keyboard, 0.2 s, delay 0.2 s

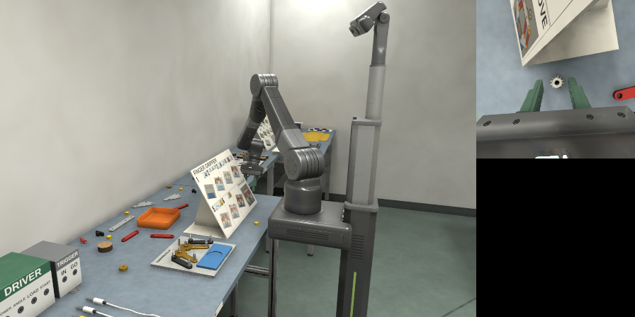R 55 591 1741, -16 92 -36, -91 0 41, 40. Base. Camera 644, 0 24 97, 100 0 0

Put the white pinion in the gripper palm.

> a1 f15 w1
